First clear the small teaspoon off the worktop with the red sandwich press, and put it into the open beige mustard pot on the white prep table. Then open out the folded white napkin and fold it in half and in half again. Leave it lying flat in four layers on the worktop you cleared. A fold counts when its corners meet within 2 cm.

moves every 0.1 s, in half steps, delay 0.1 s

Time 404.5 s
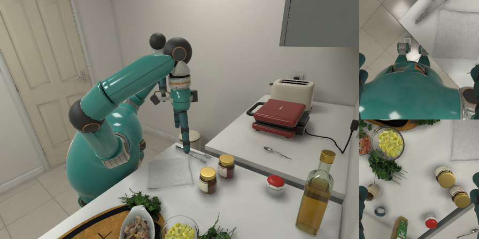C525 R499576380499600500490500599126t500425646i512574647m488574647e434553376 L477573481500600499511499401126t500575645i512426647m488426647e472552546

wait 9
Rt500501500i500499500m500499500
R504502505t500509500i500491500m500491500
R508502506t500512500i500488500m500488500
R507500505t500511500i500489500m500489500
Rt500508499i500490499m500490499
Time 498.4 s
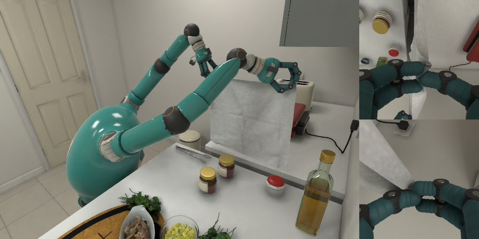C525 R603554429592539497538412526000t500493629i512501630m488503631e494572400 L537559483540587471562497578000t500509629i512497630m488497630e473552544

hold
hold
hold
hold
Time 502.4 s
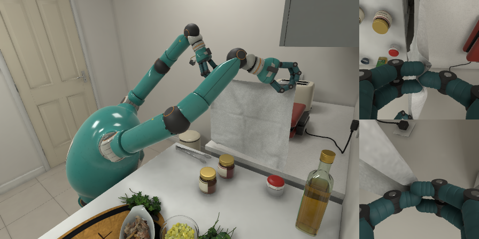C525 R603554429592539497538412526000t500494629i512499629m488503631e494572400 L537559483540587471562497578000t500509629i512497630m488497630e473552544

hold
hold
hold
hold
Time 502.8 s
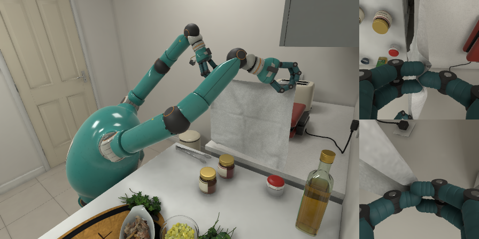C525 R603554429592539497538412526000t500494629i512499629m488503631e494572400 L537559483540587471562497578000t500509629i512497630m488497630e473552544

hold
hold
hold
hold
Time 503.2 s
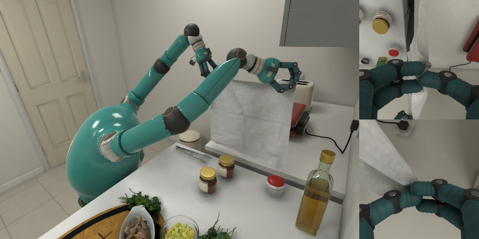C525 R603554429592539497538412526000t500494629i512499629m488503631e494572400 L537559483540587471562497578000t500509629i512497630m488497630e473552544

hold
hold
hold
hold
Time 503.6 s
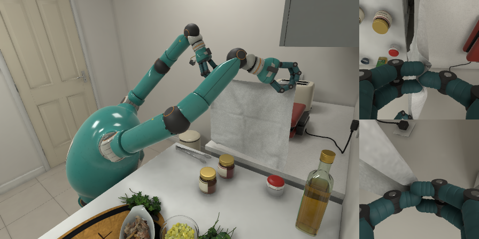C525 R603554429592539497538412526000t500494629i512499629m488503631e494572400 L537559483540587471562497578000t500509629i512497630m488497630e473552544

hold
hold
hold
hold
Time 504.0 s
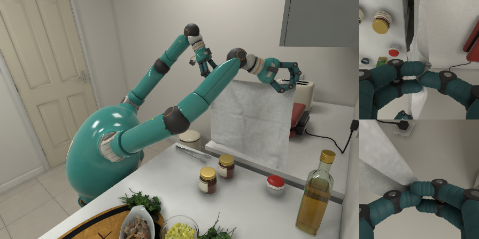C525 R603554429592539497538412526000t500494629i512499629m488503631e494572400 L537559483540587471562497578000t500509629i512497630m488497630e473552544

hold
hold
hold
hold
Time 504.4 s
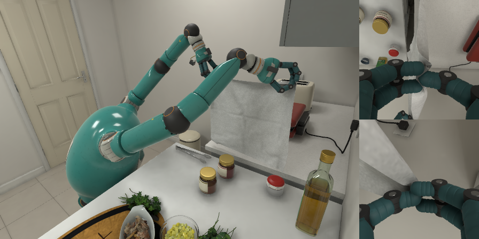C525 R603554429592539497538412526000t500494629i512499629m488503631e494572400 L537559483540587471562497578000t500509629i512497630m488497630e473552544

hold
hold
hold
hold
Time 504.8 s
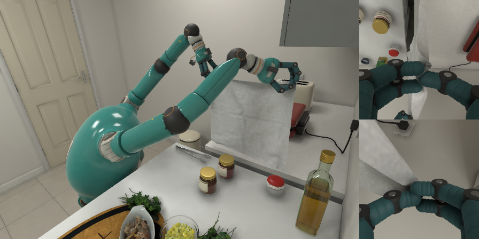C525 R603554429592539497538412526000t500494629i512499629m488503631e494572400 L537559483540587471562497578000t500509629i512497630m488497630e473552544

hold
hold
hold
hold
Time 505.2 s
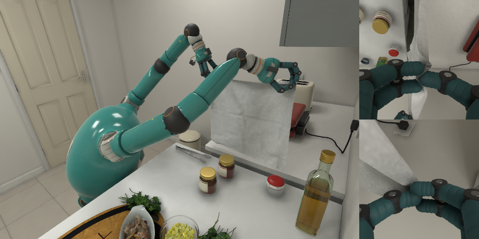C525 R603554429592539497538412526000t500494629i512499629m488503631e494572400 L537559483540587471562497578000t500509629i512497630m488497630e473552544

hold
hold
hold
hold
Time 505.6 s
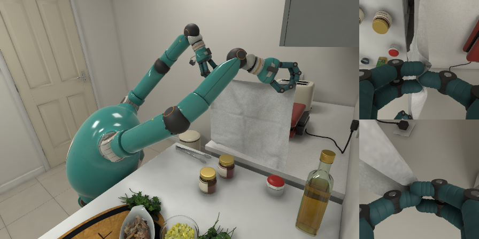C525 R603554429592539497538412526000t500494629i512499629m488503631e494572400 L537559483540587471562497578000t500509629i512497630m488497630e473552544

hold
hold
hold
hold
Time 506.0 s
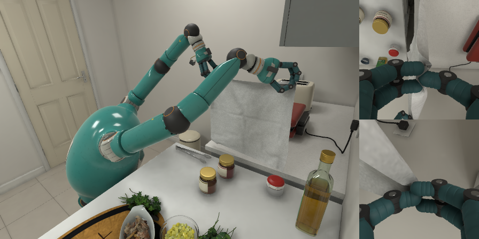C525 R603554429592539497538412526000t500494629i512499629m488503631e494572400 L537559483540587471562497578000t500509629i512497630m488497630e473552544

hold
hold
hold
hold
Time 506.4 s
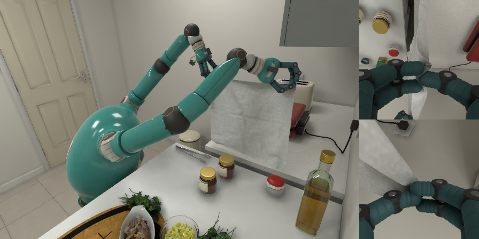C525 R603554429592539497538412526000t500494629i512499629m488503631e494572400 L537559483540587471562497578000t500509629i512497630m488497630e473552544

hold
hold
hold
hold
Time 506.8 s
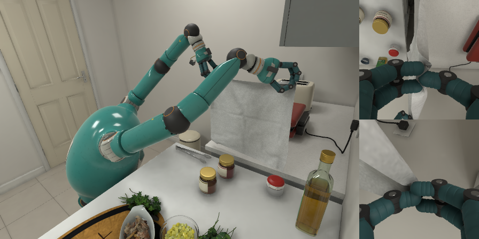C525 R603554429592539497538412526000t500494629i512499629m488503631e494572400 L537559483540587471562497578000t500509629i512497630m488497630e473552544

hold
hold
hold
R513514517502500500500 L511512513502500502500
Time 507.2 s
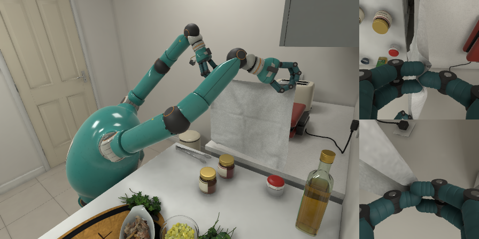C525 R603554429592539497538412526000t500494629i512499629m488503631e494572400 L537559483540587471562497578000t500509629i512497630m488497630e473552544

R526528532504498500500 L522526527506498504500
R536540540504498500500i500497498 L532536538508498506500
R536542542502498498500 L534538540508500506500
R534544542498496494500 L532542542508500504500
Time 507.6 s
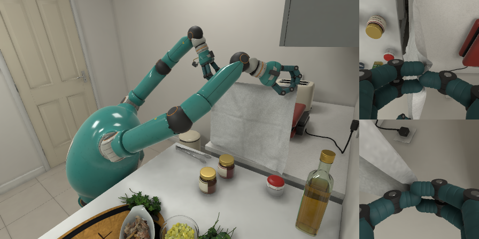C525 R608559435592539499538411525000t500494629i512499629m488503631e497574405 L542564488538589474562497578000t500509629i512497630m488497630e475555545

R536548542496494492500 L534546544508498502500
R536550544494492492500 L536548544508498502500
R538552544492494492500 L538550542508498504500
R536552544492494492500 L536550542506500504500
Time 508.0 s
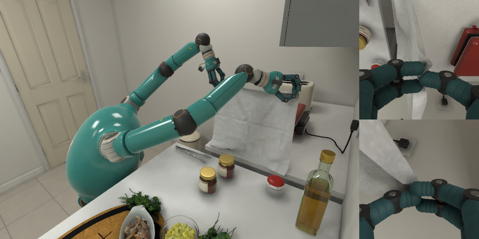C525 R616569445594535502533410529000t500494629i512499629m488503631e501580410 L549574498535591480561494579000t500509629i512497630m488497630e478559549

R536552544494492492500 L536550544506500502500
R536552542494492492500 L536548544508498502500
R536552544494494492500 L536548542508498502500
R536552542494494492500 L536550542508500502500
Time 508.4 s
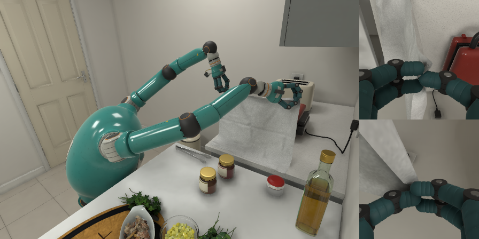C525 R624581455596529506525410535000t500494629i512499629m488503631e505586417 L557585508533593485561491579000t500509629i512497630m488497630e482565552

R536552542492494492500 L536550544508498504500
R530556536492494494500 L532554538508498504500
R524560527494494496500 L524556527506500504500
R515560517494496498500 L515558519504500506500
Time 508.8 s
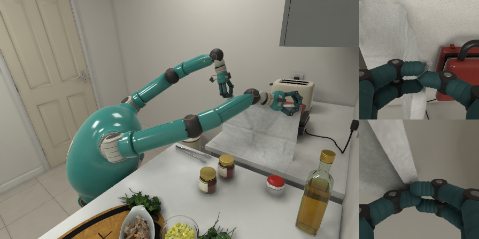C525 R631592464597524509519410540000t500494629i512499629m488503631e508594428 L565597517530595490561489579000t500509629i512497630m488497630e486571553

R507562510494498502500 L509558511504500506500
R502560500494500504500 L504558502504500506500
R496558492496500508500 L496558496502500508500e510514505
R487554481499502518500 L489554485501500510500e508514500
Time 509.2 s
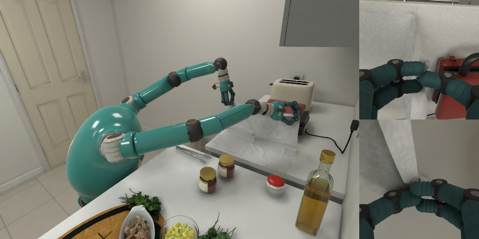C525 R633606466596525510518412545000t500494629i512499629m488503631e509600430 L567610519525596493561490578000t500509629i512497630m488497630e488576555

R479550475503506526500 L481548475503500510500
R474548468504506530500 L478548469503500512500
R472550464504506534500 L476548467503500514500
R472550464504508534500 L474550464503500514500
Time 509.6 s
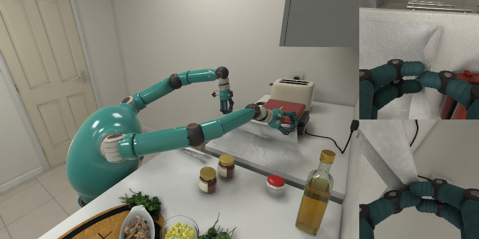C525 R629618461591541507535417543000t500494629i512499629m488503631e509601424 L563621515518598495562493578000t500509629i512497630m488497630e490580554

R472548464504508532500t500507495 L472546464503500512500
R472546464504508530500 L474544466503500510500
R474542464504510528500 L474540466503500510500
R474540464503510526500 L474538466501500510500
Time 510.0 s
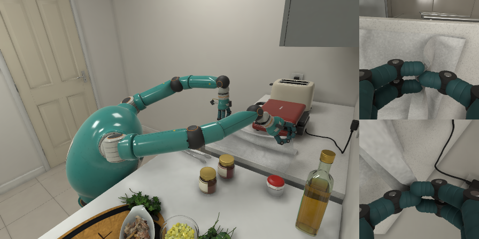C525 R623629453579562503556426538000t500494629i512499629m488503631e509602420 L557631507508600498563497578000t500509629i512497630m488497630e492583551

R474540466503510524500 L474538466502500508500
R476534471503508520500 L478532473502500506500
R481528475503506516500 L483526477502500506500
R489516485501504510500 L491514487
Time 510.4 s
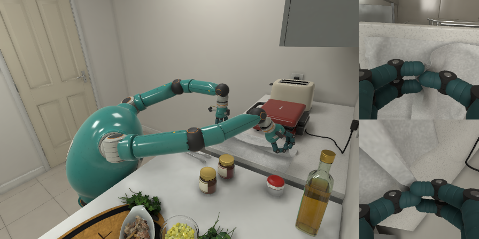C525 R617638445567575500571437531000t500494629i512499629m488503631e509603418 L552640500502600499563499578000t500508629i512497630m488497630e493586548

hold
hold
hold
hold
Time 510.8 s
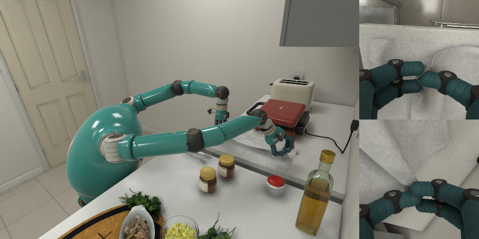C525 R615640443563578499574440530000t500494629i512499629m488503631e509603417 L551641499500600500563500578000t500508629i512497630m488497630e494587547

hold
L500500500
hold
hold
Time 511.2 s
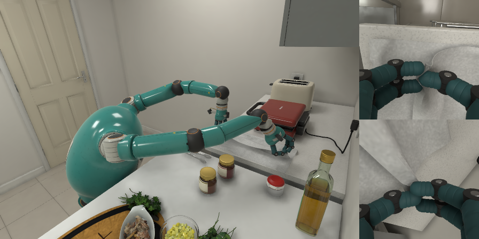C525 R615640443563578499574440530000t500494629i512499629m488503631e509603417 L551641499500600500563500578000t500508629i512497630m488497630e494587547

hold
hold
hold
hold
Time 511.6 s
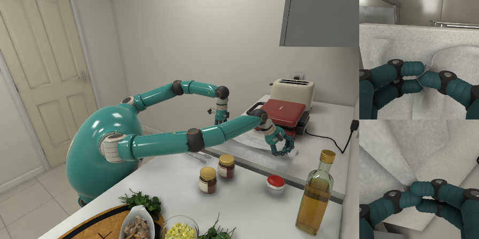C525 R615640443563577499574440530000t500494629i512499629m488503631e509603417 L551641498500600500563500578000t500508629i512497630m488497630e494587547

hold
hold
hold
hold
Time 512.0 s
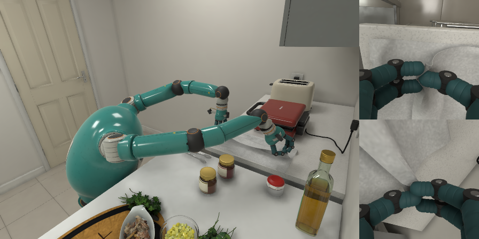C525 R615640443563577499574440530000t500494629i512499629m488503631e509603417 L551641499500600500563500578000t500508629i512497630m488497630e494587547

hold
hold
hold
hold
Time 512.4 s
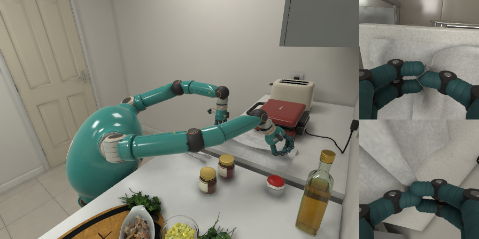C525 R615640443563577499574440530000t500494629i512499629m488503631e509603417 L551641498500600500563500578000t500508629i512497630m488497630e494587547

hold
R487510481500504506500 L489510487
R474520460501506512500 L477520475
R467524450501508514500 L470524466
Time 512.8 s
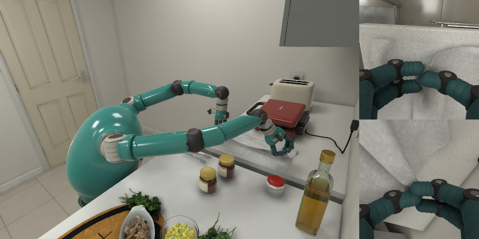C525 R614641442562579498576441529000t500494629i512499629m488503631e509603416 L550642497500600500563500578000t500508629i512497630m488497630e494587547

R465524450501508516500 L470524466
R467524454501508516500 L472522470
R472520460501506512500 L477520475
R483512477502504508500 L487512485
